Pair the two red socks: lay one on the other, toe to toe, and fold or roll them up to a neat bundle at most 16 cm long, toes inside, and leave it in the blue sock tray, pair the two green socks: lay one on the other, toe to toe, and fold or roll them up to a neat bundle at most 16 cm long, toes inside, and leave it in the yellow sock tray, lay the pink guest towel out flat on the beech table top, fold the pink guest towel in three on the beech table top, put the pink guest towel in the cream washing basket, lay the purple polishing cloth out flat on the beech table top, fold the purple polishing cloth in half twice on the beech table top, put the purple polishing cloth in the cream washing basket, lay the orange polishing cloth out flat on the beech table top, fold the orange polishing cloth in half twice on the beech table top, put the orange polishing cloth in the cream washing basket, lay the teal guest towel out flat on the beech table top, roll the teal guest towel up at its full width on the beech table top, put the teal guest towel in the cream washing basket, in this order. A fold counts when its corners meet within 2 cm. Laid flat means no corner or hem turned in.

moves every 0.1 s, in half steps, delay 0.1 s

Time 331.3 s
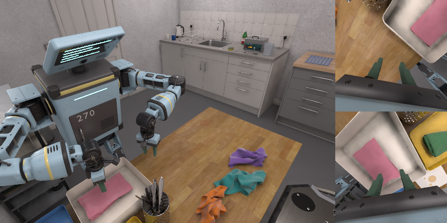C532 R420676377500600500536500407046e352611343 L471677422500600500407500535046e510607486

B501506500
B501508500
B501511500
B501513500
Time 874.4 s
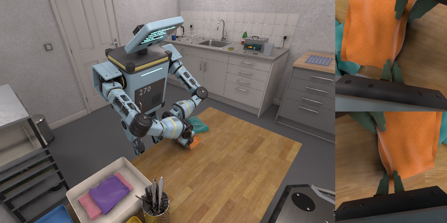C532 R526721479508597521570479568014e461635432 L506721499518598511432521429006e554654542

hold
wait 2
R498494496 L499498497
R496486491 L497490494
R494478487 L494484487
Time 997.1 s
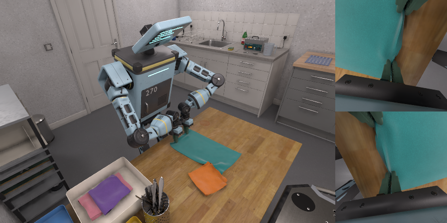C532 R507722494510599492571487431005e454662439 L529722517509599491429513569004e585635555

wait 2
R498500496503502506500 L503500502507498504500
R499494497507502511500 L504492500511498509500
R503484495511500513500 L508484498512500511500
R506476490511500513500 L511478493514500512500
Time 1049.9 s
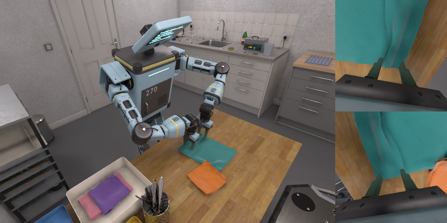C532 R527709468496600505571507430050e462646428 L555710499495600506428493569046e590614551

R544520461489500491460 L524524518489500491500
R542530464492500493500 L521534519492500493500
R528536479498500496481 L514536512e500514504
R512536491 L508534507
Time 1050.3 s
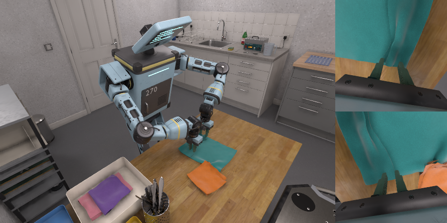C532 R533713462500600500572500430014e464645430 L558715502500600501428499570038e591616555

R504530498500500500500 L503530502
R501526498508500509500 L502526501
R500522500518500517503 L502522501500500500504
R499512502 L501512503
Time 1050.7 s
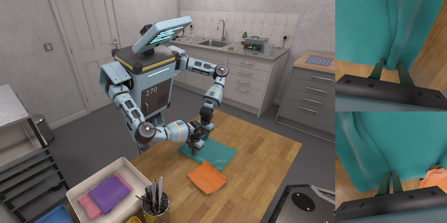C532 R535720461497600503572504430010e466648433 L559721502500600501428499570038e590619555

R496508502502500504509 L497510505500500500508
R494506506497500498500 L496510507
R492506507494500494511e492500491 L492508509502500501511
R491506508494500494500 L490508513
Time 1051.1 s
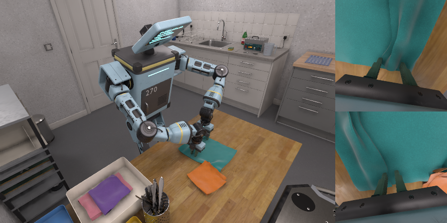C532 R534721461493600507571510430020e467648434 L559722502500600500428500570049e590620555

R492506507496500495510 L490506513500500500511
R489506507497500498500 L490506513
R489506507497500498509 L490508513501500498508
R491506508 L490508513
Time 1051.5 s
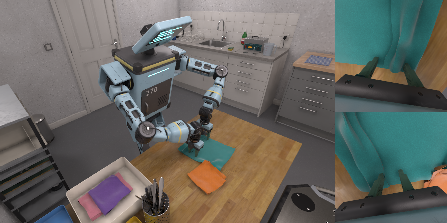C532 R533721462497600504571505430040e465648433 L557722504499600500428499570070e590620556

R491506508498500499504 L491506511500500500505
R491506508 L494506510
R492506507 L497506510
L498506508
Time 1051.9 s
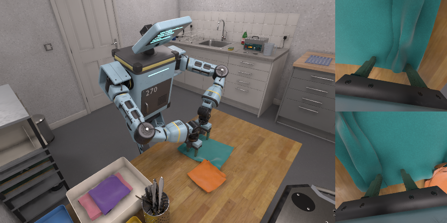C532 R532721464498600502572503430052e464649432 L556722505499600501428499570081e591620556

hold
hold
R495492501 L498494503
R493478505498500499500 L495480504499500497490
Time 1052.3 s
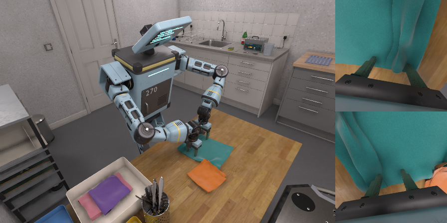C532 R531721464498600502572503430052e464649432 L556722506499600501428499569082e591620557

R483462518498500496497 L488462500499500497500
R468452535496500495500 L480454498501500498482e503472495
R450462550 L470464496500500500500
R445476556498500499500 L467478497
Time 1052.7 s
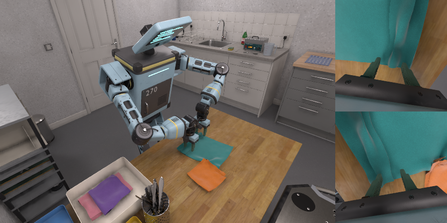C532 R526712470500600500572500430050e462647429 L553714506500600500428500569055e591617557

R462490538 L478492499
L491498499
R499502502
R500502500500500500505
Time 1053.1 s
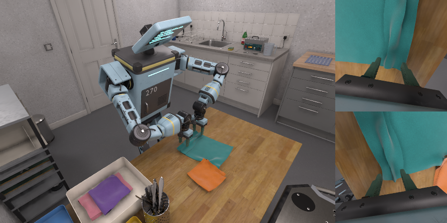C532 R520710476501600500572499430050e459648429 L549712506500600500428500570055e591616555

L500500500
hold
hold
R506516494500496500496 L499516497500496500496
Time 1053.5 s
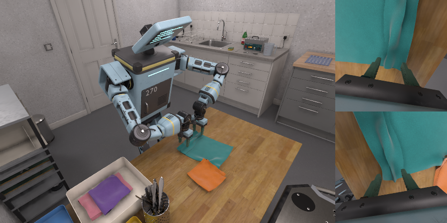C532 R520710476501600500571499430055e459649429 L549712506500600500428500570055e591616555

R511530488500492500500 L498532496500492500500
R512536486502492501496 L497538498500490500496
R510534490500492500500 L498534496500492500500
R505532496500494500496 L498528496500496500496
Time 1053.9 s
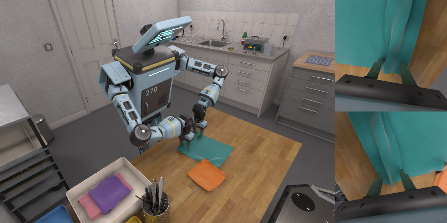C532 R522716474501600500575500434047e459649430 L548718505500600500424500565047e590620554

R501524498 L498520499
R500514500500500500495 L500510500
L502504501500500500496
R499502502500500500496
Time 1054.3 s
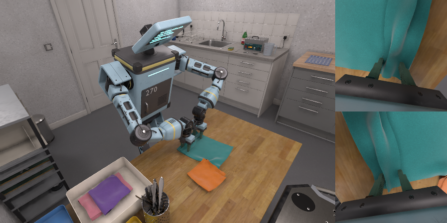C532 R522720473500600500576500435038e459651431 L548721505500600500424500565043e589623553

R497502501 L502504501500500500496
R497502501500500500496
R496502502 L499504502500500500496
R496502502500500500496
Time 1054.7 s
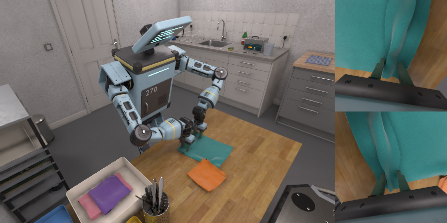C532 R522720474501600500576499435030e459651431 L548721505500600500424500565032e589623553

R496502502 L502504501500500500496
R496502502500500500496
R496502502 L502502501500500500496
R496502502500500500496 Le501496494
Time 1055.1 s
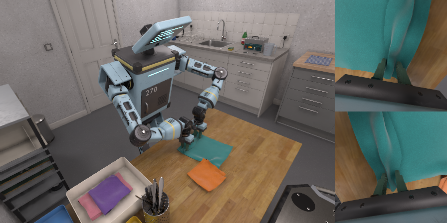C532 R521720474501600500576499435023e459651431 L548721505500600500424500565025e589623553

Re504496498 L502504501500500500496
R498502499499500502496
L502502501500500500496
R500502500500500500496
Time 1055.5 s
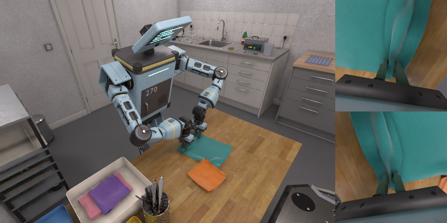C532 R521720474501600500576499435016e459650430 L548721505500600500424500565018e589622553

R500502500 L499504502500500500496
R500502500500500500496
L501504503502500501496
R498502499500500500497
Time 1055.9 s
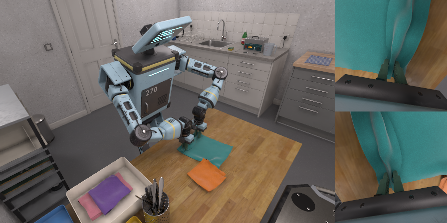C532 R521720474501600500576499436013e459650430 L548721505500600500424500565015e589622553

hold
R500502500500502500497
R500502500500502500497 L502504501501500498496
R498504499502500501497
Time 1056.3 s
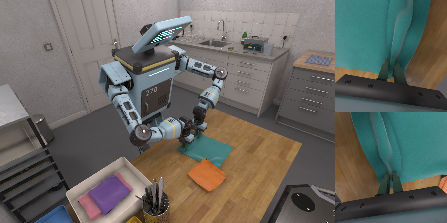C532 R521720474501600500576499435009e459650430 L548721505500600500424500565014e589622552

L502504501500500500505
hold
hold
R497496501499500502497 L498496503
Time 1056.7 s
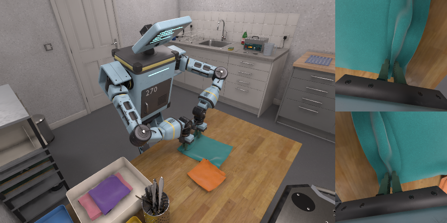C532 R521720474501600500576500435007e459650430 L548721505500600500424500565014e589622552

R495488501 L495486504
R493482505 L493480508
R489476507 L491476508
R487476511 L487476511
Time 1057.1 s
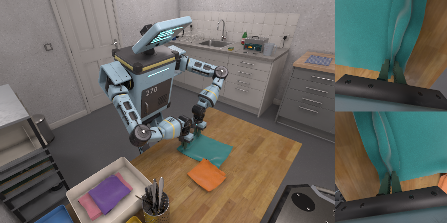C532 R520717475500600500576500435006e459650430 L547718506500600500424500565013e589621553

R487478511 L483478513
R486482513 L482482515
R486484513 L482484515
R489490512 L485490514
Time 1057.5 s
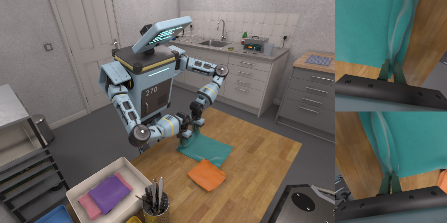C532 R517713478500600500576500435006e458649428 L543714509500600500424500565013e590619554

R490494510 L486494513
hold
L496500502
hold
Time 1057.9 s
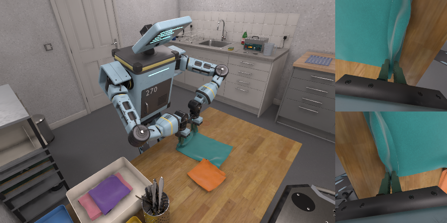C532 R515711479500600500576500435006e458649428 L541712511500600500424500565013e590619555

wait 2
R497502501510500510500 L498500503510500510500
R494504503519500523500 L494500506521500524500
R494502506523500527500 L494498506525500528500
R494500506524500530500 L494500506525500528500
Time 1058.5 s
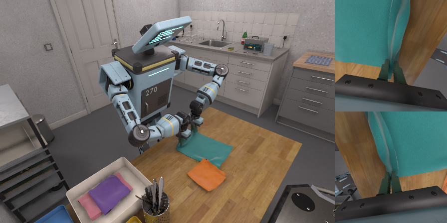C532 R514712479492599507576510435006e458649429 L540712511492599508424489564013e590618555

R494500506524500530500 L494502506524498530500e496506491
R492502507525500528500 L493504505524498530500
R493506508525500528500 L494506506523500527500
R493508505524500530500 L494506506523500527500
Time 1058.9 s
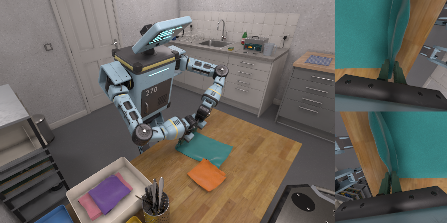C532 R513712481472593524571537440006e462650432 L539713513471592525429462559013e590620553

R495508504525500528500 L497508505523500527500
R497510501525500528500 L498512503525500528500
R500514500523500527500 L500514500523500527500
R503514499522500526500 L502514497520500525500
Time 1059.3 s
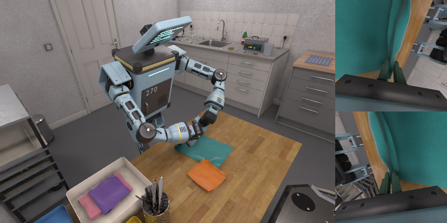C532 R512714481453579540560562449006e467652438 L538714514453578541440438550013e587627550

R507512495517500519500 L507512492515500518500
R509510492511500513500 L510512490511500513500
R513508489 L513510489
R514508487 L515508490e491502483
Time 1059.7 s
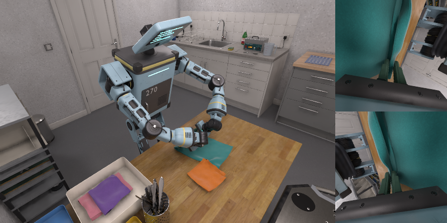C532 R514716480443565549550576458006e474653446 L540717512442565549450424542013e582634545

R515506486 L515506490
R514504487 L516506488
R511504488 L513504489
R510502490 L510500490
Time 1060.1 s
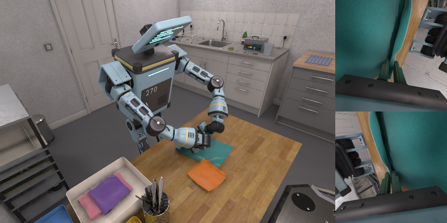C532 R517718478442565550549576458006e479651450 L542718510442564550451423541013e580635543

L506500494
hold
hold
R498498499500500500511 L499498502500500500515
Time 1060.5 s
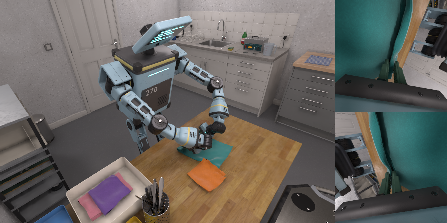C532 R518718476442565549549576458006e480650452 L544719509442564550451423541013e579635542

R497496501500500500518 L499498502500500500510
R496494502499500497500 L499496502499500497500
R495496504494500494505 L498496503495500493505
R499498502487500486500 L499498502487500486500
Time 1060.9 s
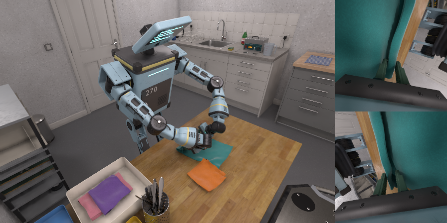C532 R518717476443566549550575458024e479650450 L544718509442565550450424541023e580635542

R500502500482500478504e466498450 L501502498481500477506
R501502498478500474500 L504504498478500474500
R505504496477500473503 L505504496477500473503
R506504497477500473500 L505504496475500472500e519464515
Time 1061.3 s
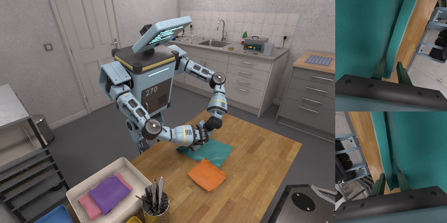C532 R518717477453579540560562449032e472650440 L544718509453578541440438550032e584629547

R505504496477500473503 L505504496475500472503
R503504495476500470500 L506504497477500473500
R504504498476500470500 L504504498477500473500
R504504498478500474500 L502502497477500473500
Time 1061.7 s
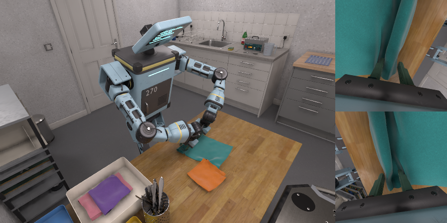C532 R519718476471593524571538440038e465649434 L545719508471592525429461559037e588622550

R504502498481500477500 L502500497479500476500
R503500499487500486500 L501500498487500486500
R502500501496500495505 L500500500496500495505
hold
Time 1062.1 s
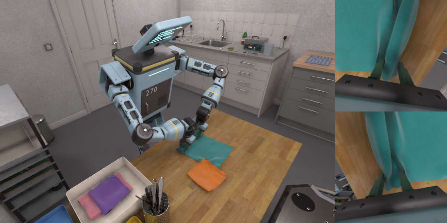C532 R519718476487599511575517436038e462649431 L545719507486598512425482563037e589619551

hold
R500500500500500500496 L500500500500500500496
hold
hold
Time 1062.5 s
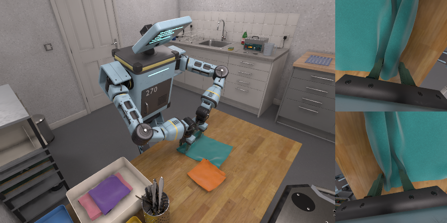C532 R519718476487599511575517436039e462649431 L546719507487598511425483563039e589619551

hold
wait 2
R500496500496500495505 L500500500500500500504
R502494501493500489513
R502500501488500484500 L500500500500500500497
